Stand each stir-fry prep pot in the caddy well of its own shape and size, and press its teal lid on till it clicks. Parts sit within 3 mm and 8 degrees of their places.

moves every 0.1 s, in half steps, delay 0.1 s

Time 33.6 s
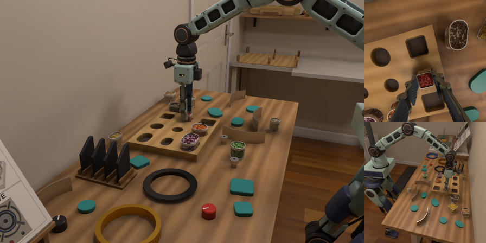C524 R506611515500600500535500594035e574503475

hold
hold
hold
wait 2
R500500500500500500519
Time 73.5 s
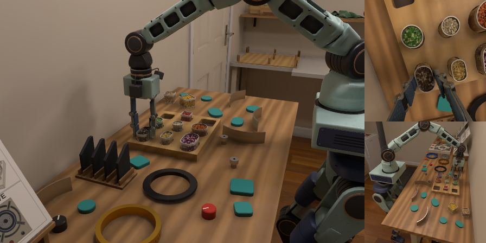C524 R471612478500600500594500465051e547501458

hold
hold
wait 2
R500480498
R500458500
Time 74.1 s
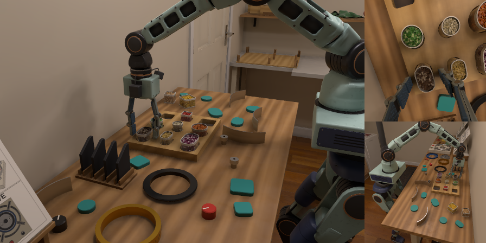C524 R471611478500600500594500465069e547500458

R503442508500498500500
R509442521500494500500
R518460548500488500500
R530484573500480498500
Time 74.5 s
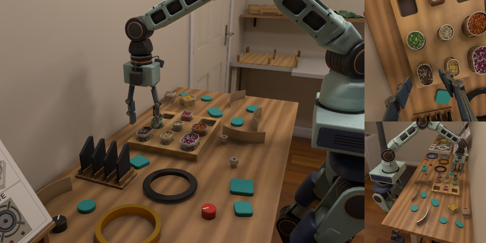C524 R472599481500600500595500468069e551494461

R537500584500476498500
R537504586500474500500
R537502582500476500500
R535500582500476500500
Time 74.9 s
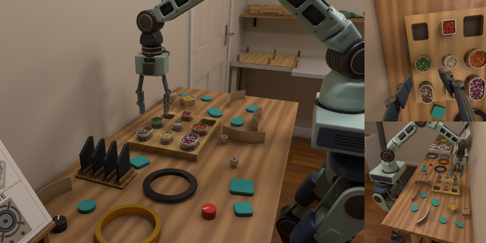C524 R479599497500600500599500483069e553491468

R531498581500476500500
R529496581500476500500
R531498581500476500500
R533500582500476500500
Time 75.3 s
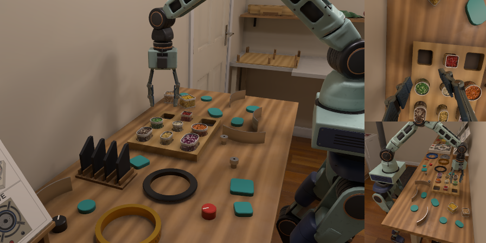C524 R487598517500600500600500504069e556488481

R535500584500476500500
R537500586500474500500
R535500584502476500500
R533500584502476500500
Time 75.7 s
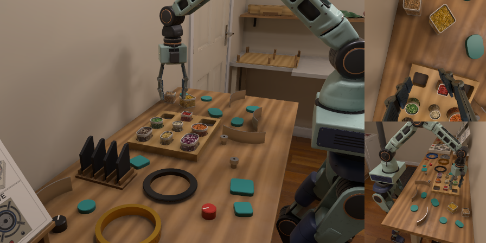C524 R495598535499600500597501523069e559488491

R531502583500476498500
R529502583500476500500
R527500583500476500500
R528502577500476500500
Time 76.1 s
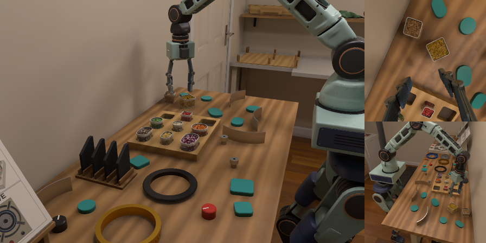C524 R501599552500600500592500539069e560490499

R524520563502480500500
R518536548502486500500
R509552525
R503558508500498502500e485524508
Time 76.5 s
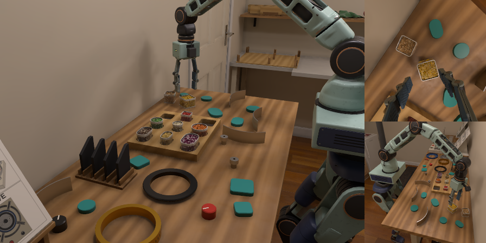C524 R506603566500600500585500552069e561495509

R502548498e486518500
R501534496e492512501
R502516500e498504502
hold
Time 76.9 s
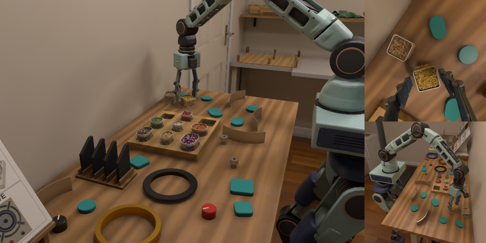C524 R506613566500600500585500553069e558499510

hold
R500500500
R500500500500500500460
R500500500500500500460
R500500500500500500460
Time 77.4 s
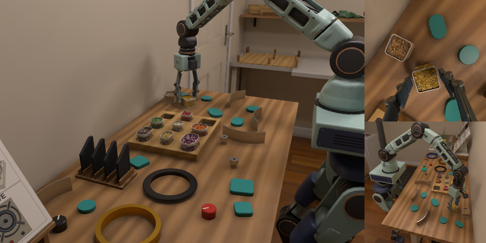C524 R507614566500600500585500553066e558499510

R500500500500500500460
R500500500500500500490
R500500500500500500490
R500500500500500500490
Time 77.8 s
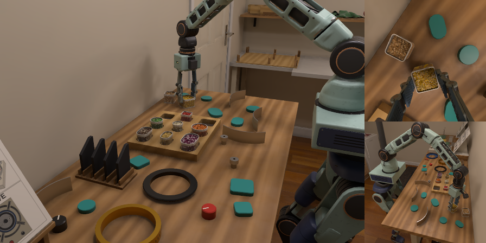C524 R507614566500600500585500553053e558499510

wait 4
R502480502
R504458501
R504436499
R503428494
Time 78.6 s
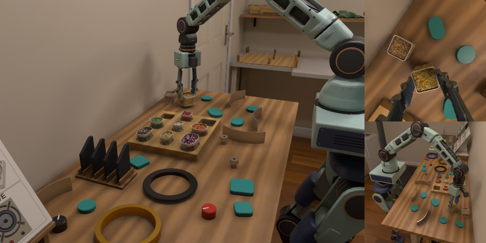C524 R507608566499600500585501553053e561495509

R510440470500490498500
R519466443500480498500
R522486424500474500500
R525494416500472500500
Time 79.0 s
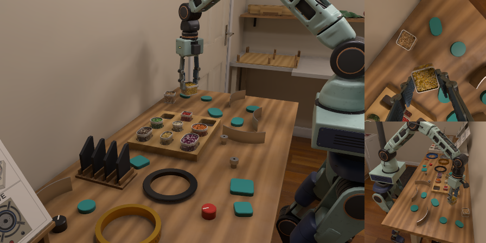C524 R509597560500600500581500559053e565488504

R527498412500472498500
R525496412500472498500
R523496412498472498500
R521496413498472498500
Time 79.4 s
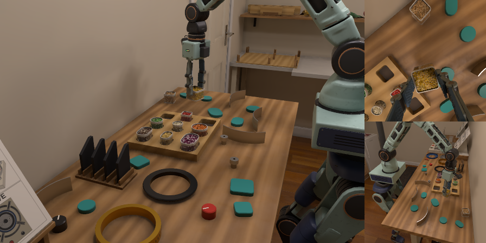C524 R516596539499600501564500577053e574476492

R519496413498472498500
R521496415498472500500
R521498417500472500500
R520504421500474498500
